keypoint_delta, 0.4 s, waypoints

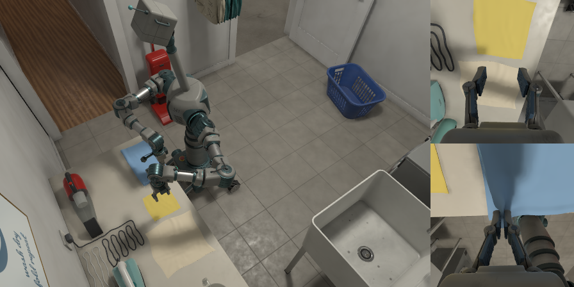R -302 1491 970, 2 100 -2, -54 3 84, 4. L -263 1386 718, -1 100 0, 81 0 59, 55. Base. Camera 2310, 0 80 60, 100 0 0

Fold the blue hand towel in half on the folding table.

R458437512498501504502501497 L500500500 B500500500
